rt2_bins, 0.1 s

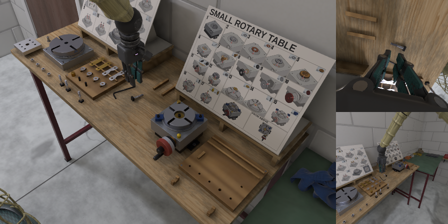R 768 -278 933, 0 1 -100, -98 17 1, 18. Base. Camera 181 -946 1650, 53 45 -71, 65 -76 0

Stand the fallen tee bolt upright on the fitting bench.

0 129 127 127 128 128 143 214 128 128 128
